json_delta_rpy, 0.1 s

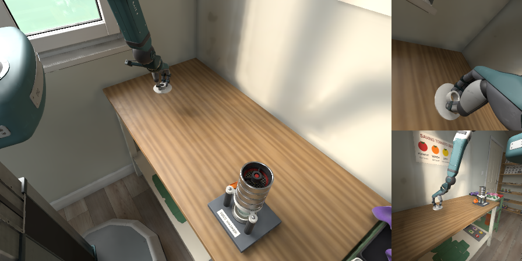R 497 393 122, 0 0 -100, 76 65 -1, 21, tips 15 26 124, 21 62 125, 4 61 125. Camera 259 -436 718, 30 62 -72, 90 -43 0

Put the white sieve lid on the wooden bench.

{"arm": {"position": {"x": -10.2, "y": 13.5, "z": -4.6}, "rotation": {"roll": -0.3, "pitch": -0.1, "yaw": 1.6}, "grip": 0.06}}
